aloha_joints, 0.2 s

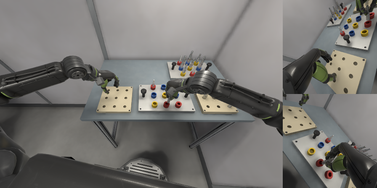R joints 72 42 -75 119 53 -72 46, 460 -74 112, 0 0 -100, 86 51 0, 4, tips 15 36 125, 24 54 126, 6 55 125, -10 43 56, -22 42 51. L joints 75 72 -77 123 68 -57 30, 448 246 126, 0 -1 -100, -90 43 -1, 46, tips 15 -16 124, 23 -78 126, 7 -77 125, -10 -41 66, -21 -39 59. Torso joints 436. Base. Camera 98 16 550, 62 11 -77, 18 -98 0
[1.309, 1.260, -1.352, 2.140, 1.185, -0.998, 0.516, 0.48, 0.015, -0.016, 0.124, 0.023, -0.078, 0.126, 0.007, -0.077, 0.125, -0.010, -0.041, 0.066, -0.021, -0.039, 0.059, 1.249, 0.725, -1.317, 2.069, 0.921, -1.251, 0.807, 0.04, 0.015, 0.036, 0.125, 0.024, 0.054, 0.126, 0.006, 0.055, 0.125, -0.010, 0.043, 0.056, -0.022, 0.042, 0.051, 0.436, 0.000, 0.000, 0.000]

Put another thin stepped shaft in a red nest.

[1.309, 1.260, -1.352, 2.141, 1.184, -0.997, 0.517, 0.48, 0.015, -0.016, 0.125, 0.023, -0.078, 0.125, 0.007, -0.078, 0.125, -0.010, -0.041, 0.066, -0.021, -0.039, 0.059, 1.227, 0.714, -1.325, 2.068, 0.882, -1.243, 0.834, 0.00, 0.015, 0.045, 0.122, 0.023, 0.049, 0.124, 0.006, 0.050, 0.123, -0.010, 0.043, 0.056, -0.022, 0.042, 0.052, 0.436, 0.000, 0.000, 0.000]
